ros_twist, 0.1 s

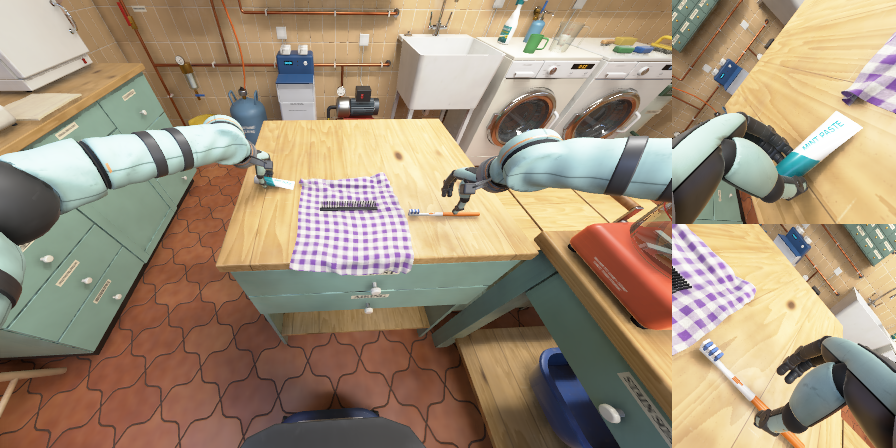R 591 -304 874, 0 0 -100, 100 1 0, 44, tips 13 11 105, 18 67 105, 3 67 106. L 732 159 836, 1 0 -100, -99 15 -1, 22, tips 12 -21 105, 18 -57 106, 4 -56 106. Base. Head -3 34. Camera 221 -6 1243, 64 -4 -77, -5 -100 1

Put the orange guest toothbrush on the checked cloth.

right_twist: {linear: {x: -0.007, y: -0.005, z: -0.035}, angular: {x: 0.00, y: 0.00, z: 0.00}}
right_gripper: {position: 0.041}
right_thumb: {thumb_x: 0.001, thumb_y: 0.085, thumb_z: -0.010}
right_index: {index_x: 0.000, index_y: -0.058, index_z: -0.010}
right_middle: {middle_x: 0.000, middle_y: -0.052, middle_z: 0.001}
left_twist: {linear: {x: 0.002, y: 0.003, z: -0.002}, angular: {x: 0.00, y: 0.00, z: 0.00}}
left_gripper: {position: 0.008}
left_thumb: {thumb_x: -0.002, thumb_y: -0.044, thumb_z: -0.007}
left_index: {index_x: 0.000, index_y: 0.017, index_z: -0.008}
left_middle: {middle_x: 0.000, middle_y: -0.039, middle_z: -0.008}
cmd_vel: {linear: {x: 0.000, y: 0.000}, angular: {z: 0.00}}
head: {pan: 0.00, tilt: 0.00}
